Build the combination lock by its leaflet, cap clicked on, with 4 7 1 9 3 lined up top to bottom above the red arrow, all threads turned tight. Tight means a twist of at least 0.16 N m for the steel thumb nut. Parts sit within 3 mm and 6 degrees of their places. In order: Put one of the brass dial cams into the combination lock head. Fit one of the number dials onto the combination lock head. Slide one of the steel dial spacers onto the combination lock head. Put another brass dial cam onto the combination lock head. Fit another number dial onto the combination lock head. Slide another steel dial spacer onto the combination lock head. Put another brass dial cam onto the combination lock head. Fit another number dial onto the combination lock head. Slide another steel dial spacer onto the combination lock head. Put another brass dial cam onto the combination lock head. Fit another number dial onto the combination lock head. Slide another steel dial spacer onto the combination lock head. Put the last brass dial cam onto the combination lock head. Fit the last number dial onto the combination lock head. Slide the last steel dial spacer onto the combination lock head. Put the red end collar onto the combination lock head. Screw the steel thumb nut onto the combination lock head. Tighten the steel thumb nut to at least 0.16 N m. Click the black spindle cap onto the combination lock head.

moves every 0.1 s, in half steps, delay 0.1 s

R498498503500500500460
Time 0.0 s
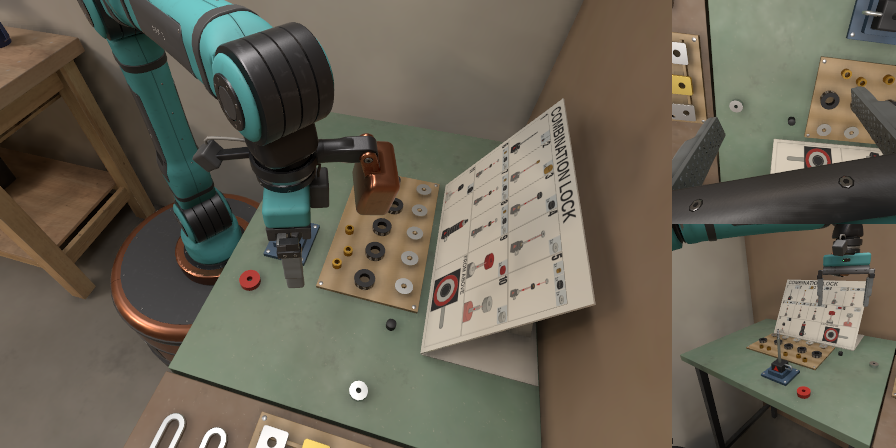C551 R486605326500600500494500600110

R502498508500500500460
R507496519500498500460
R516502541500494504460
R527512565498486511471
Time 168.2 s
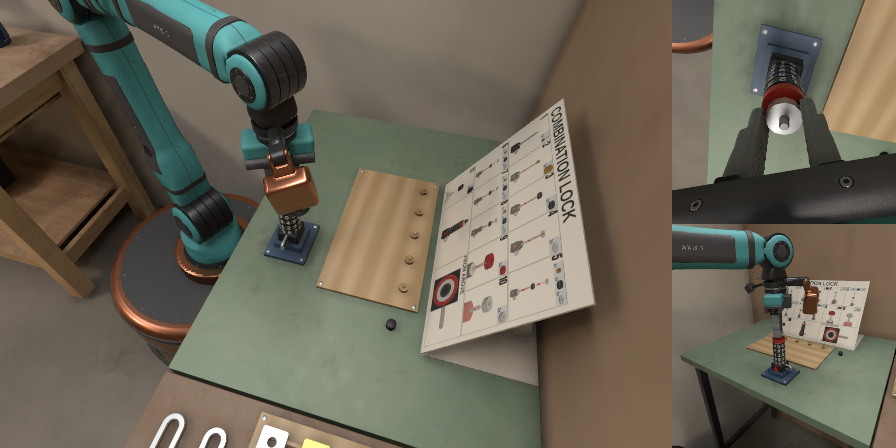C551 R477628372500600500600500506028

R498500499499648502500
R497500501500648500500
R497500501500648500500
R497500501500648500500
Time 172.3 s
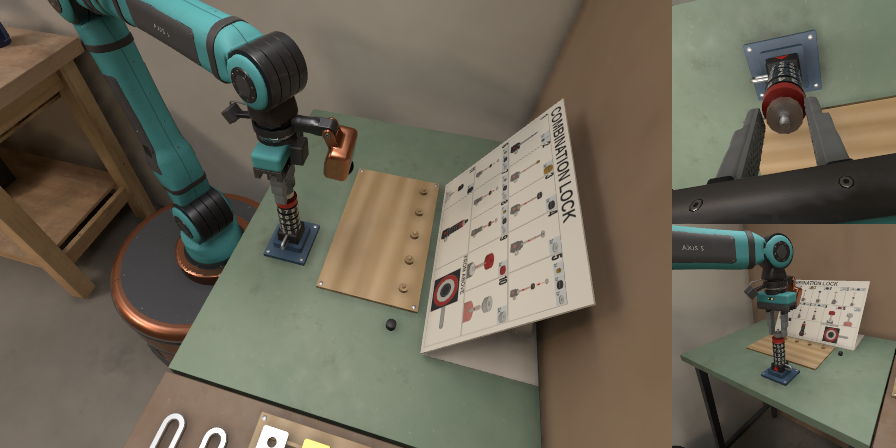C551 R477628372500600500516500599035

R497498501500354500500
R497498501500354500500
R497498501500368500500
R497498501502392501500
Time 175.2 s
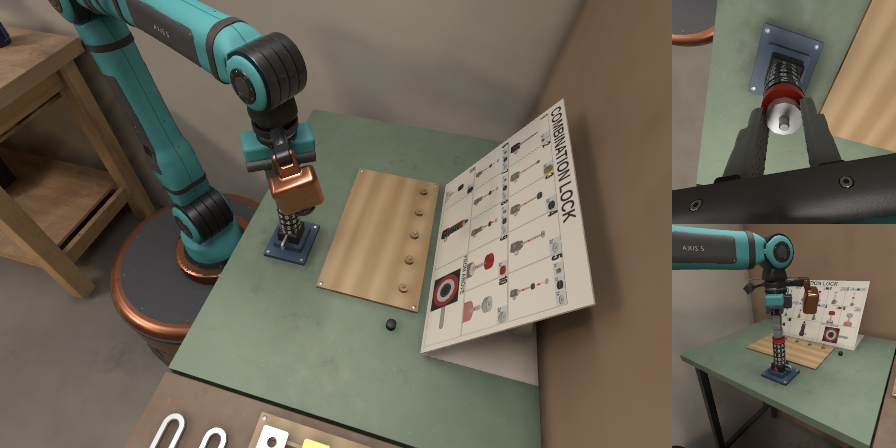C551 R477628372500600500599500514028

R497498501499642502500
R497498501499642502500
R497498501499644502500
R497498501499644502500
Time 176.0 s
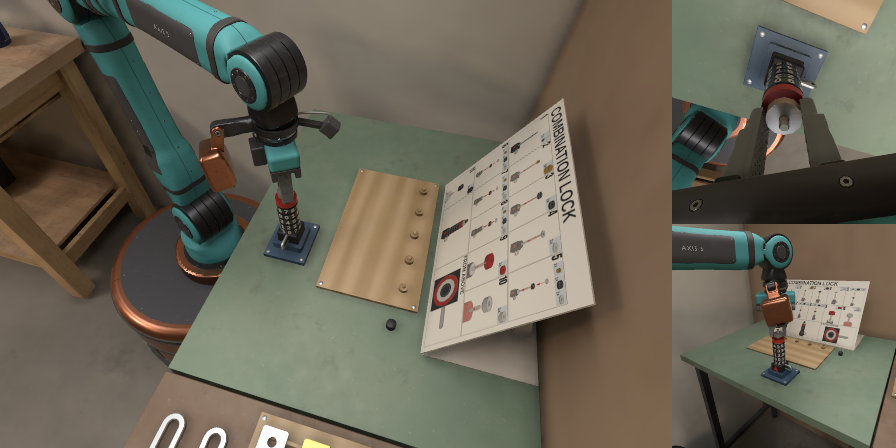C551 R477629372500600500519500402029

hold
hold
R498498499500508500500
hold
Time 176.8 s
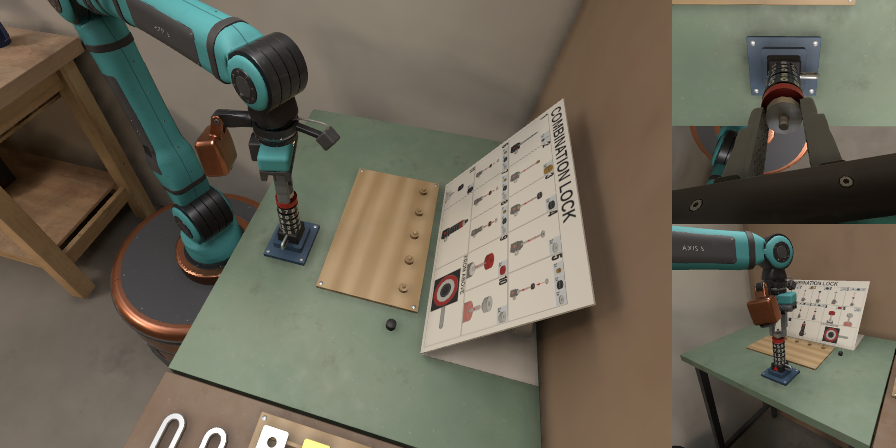C551 R477629372500600500494500400029

hold
hold
R498492499
R498480499
R504462493500498500489
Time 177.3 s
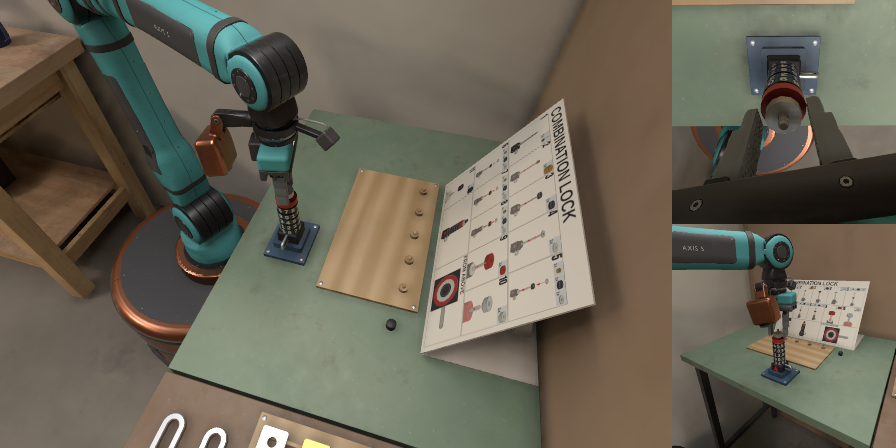C551 R477628372500600500493500400039

R514444485500496500500
R536440463500488500500
R561452435500480500500
R583476413500472500500
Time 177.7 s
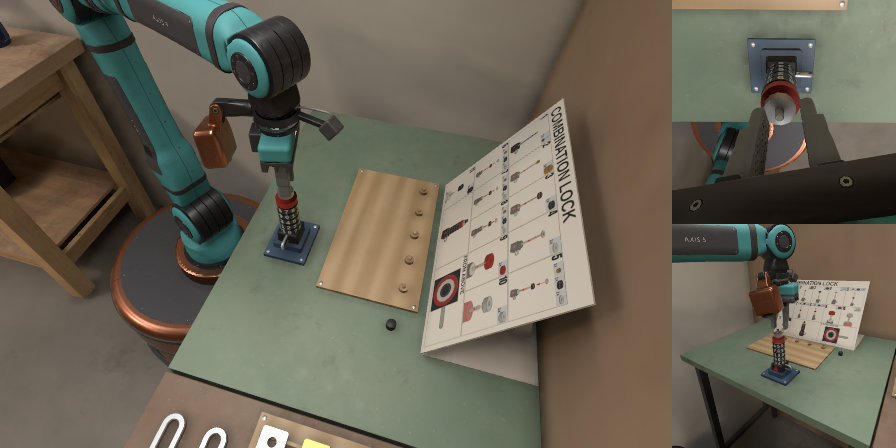C551 R479622370500600500495500400028

R596502400500466500500
R600522398500462500500
R600536398500462500500
R597548401499462497500
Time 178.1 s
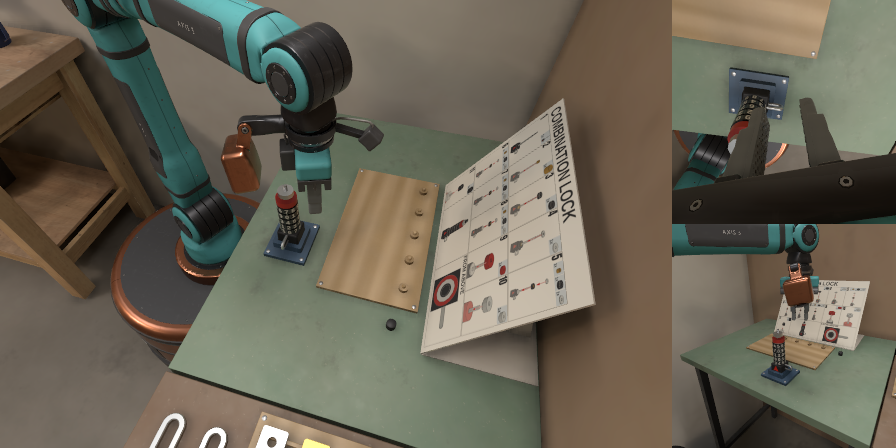C551 R493620356499600500512500401028

R595558402499462497500
R590570408498462499500
R585580412498462499500
R578594420498462499500
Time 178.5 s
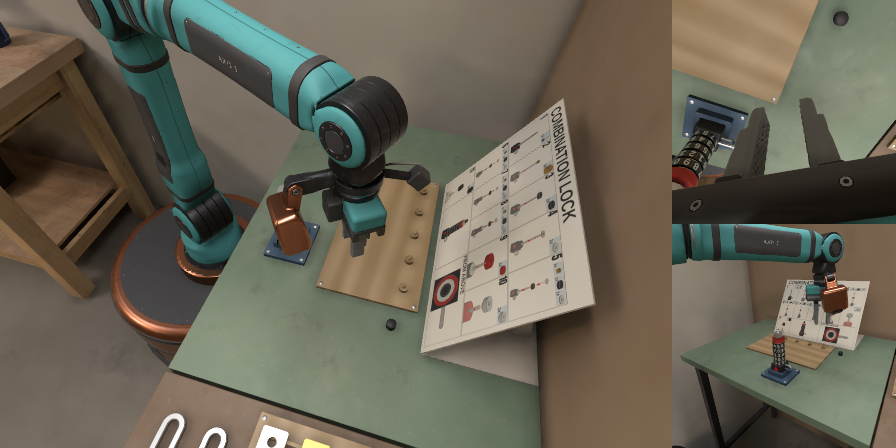C551 R508628340500600501532501405028

R571604427498462499500
R558614440498464499500
R544618454498468499500
R527606472498476499500
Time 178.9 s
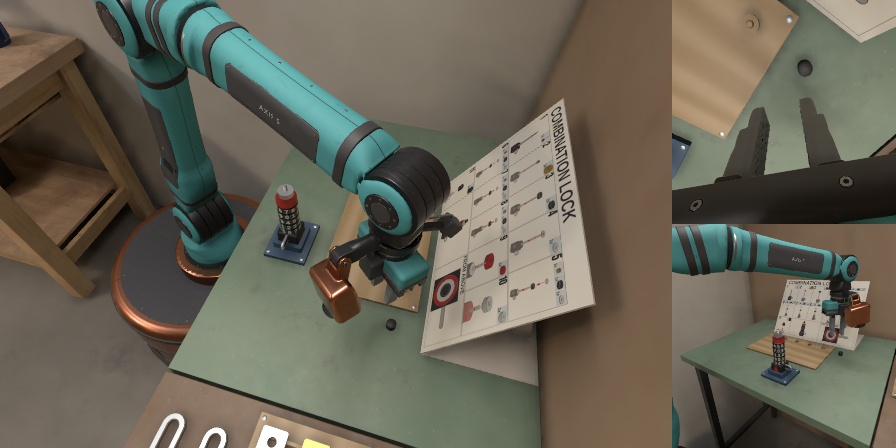C551 R520644328499600500551501414028

R514582485498484499500
R506552494
R500526500
hold
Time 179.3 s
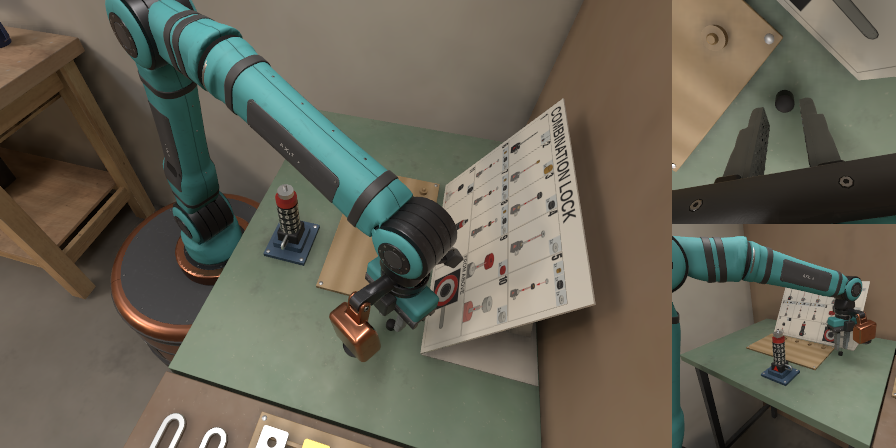C551 R524659324499600500561500420028

hold
hold
hold
R497512501
R497524501
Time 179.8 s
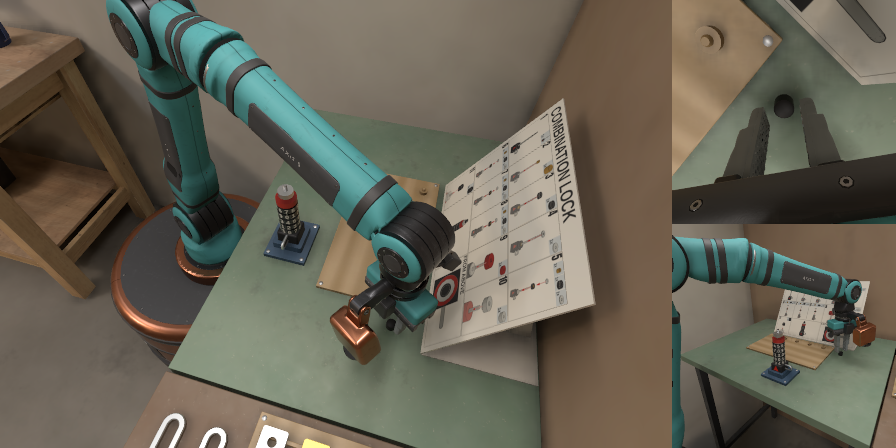C551 R524660324500600500561500421028

R497524501
hold
hold
hold
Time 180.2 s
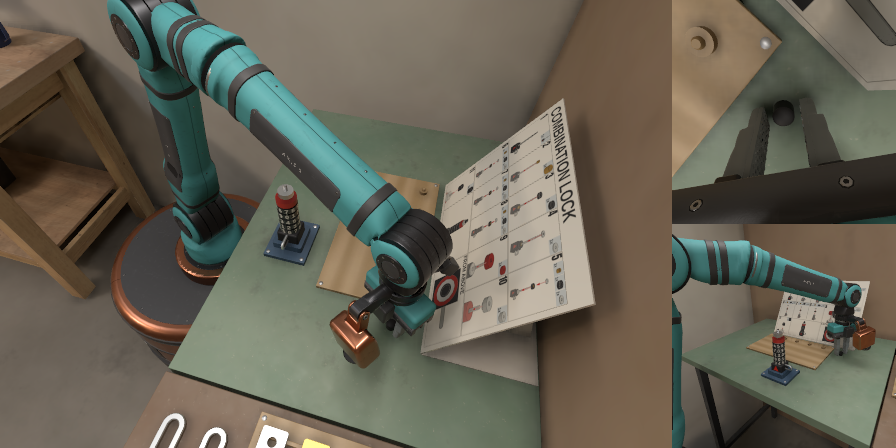C551 R524664324500600500561500421028

R499498502500500500485
hold
hold
R499498502501500498493
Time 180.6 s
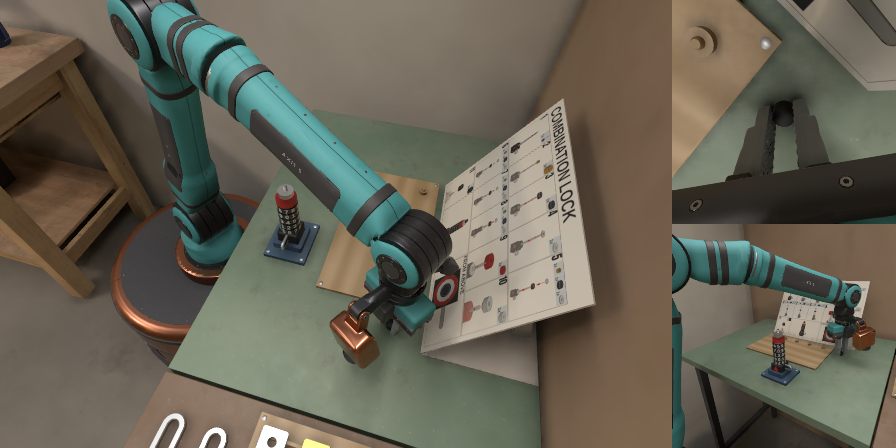C551 R524664324499600500561500421017

R499492502
R497480501
R496456502500500500500
R494426506
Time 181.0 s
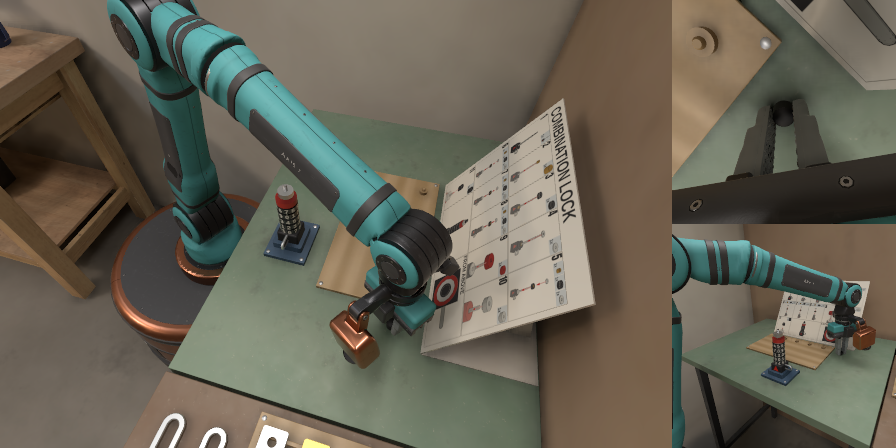C551 R524663324500600500561500421017

R486398515
R475380527
R461374539
R446378553
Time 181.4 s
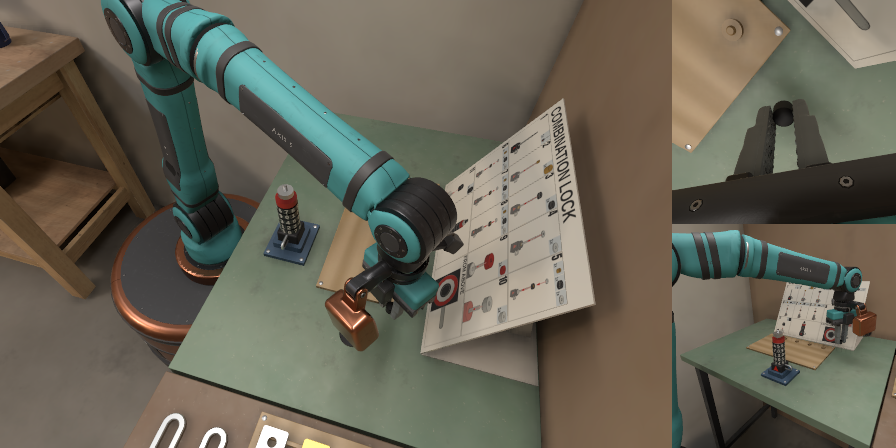C551 R522648326500600500561500421017

R436388566
R427400576
R419412585
R411426590
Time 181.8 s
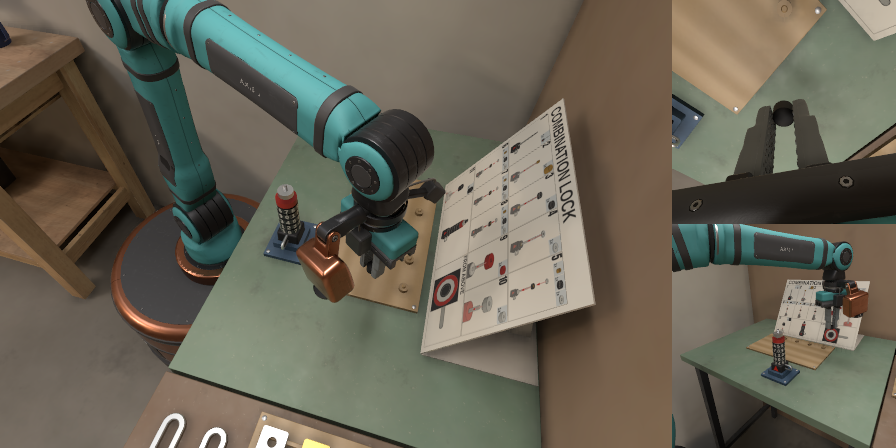C551 R512631336500600500561500420017

R406438594
R404448597
R400460602
R399470604
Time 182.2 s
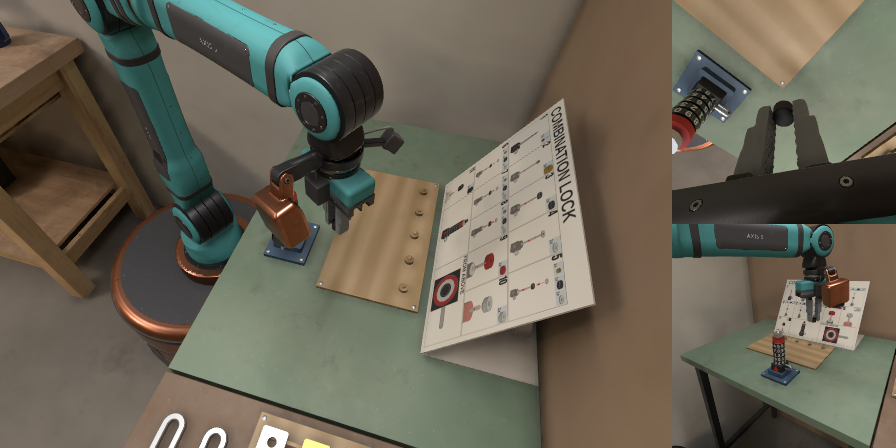C551 R498622350500600500561500420017

R400482602
R408494595
R422502580
R439506561
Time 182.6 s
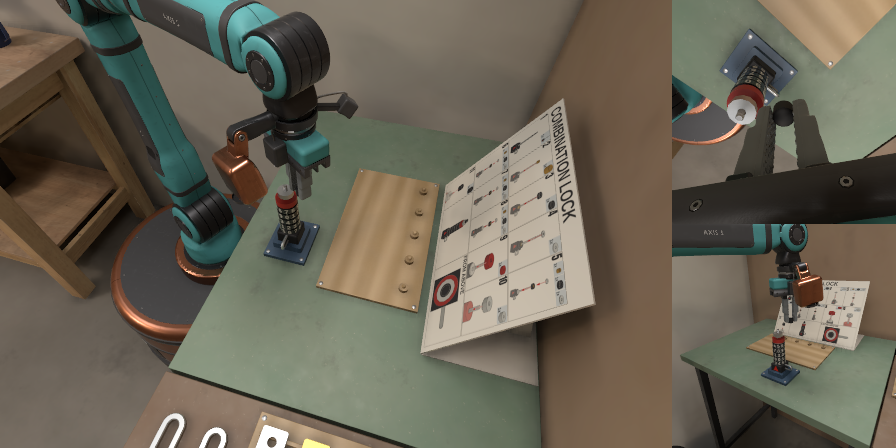C551 R483619366500600500561500420017

R461506539
hold
hold
hold
